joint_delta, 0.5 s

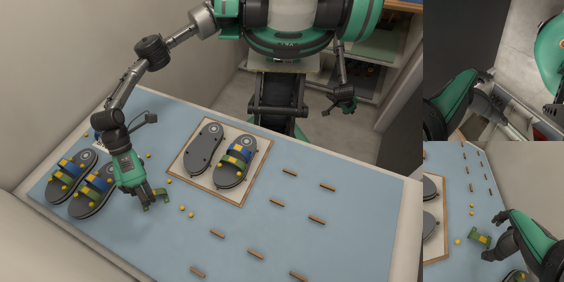R joints 83 52 -60 62 90 -67 -28, 658 -367 937, 0 -1 -100, 85 53 -1, 76, tips 15 1 125, 23 92 125, 6 92 125, -10 40 66, -21 39 59. L joints -51 -2 4 134 -19 -101 43, 12 275 653, -77 -19 -61, -25 -78 57, 96, tips 15 12 123, 21 -106 124, 4 -106 125, -13 -107 122, -28 -104 102. Torso joints 212. Base. Camera 925 -57 1596, -55 -19 -81, -18 98 -10

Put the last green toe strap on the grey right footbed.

R467505502511500529496465t500519500i500483500m500482500r500500500l500500500 B500500500
